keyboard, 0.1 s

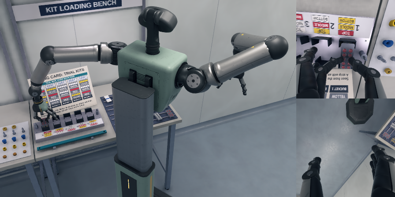R 489 913 1319, 0 100 0, -83 0 56, 126, tips 0 -75 145, 23 74 147, 0 74 147, -23 74 147. L -677 1230 1400, 1 100 1, -93 2 -37, 11, tips 0 16 144, 23 -78 145, 0 -12 145, -23 -78 145. Base. Camera 1312, 1 60 80, 100 -1 0

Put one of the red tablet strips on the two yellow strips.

L> f2 x11
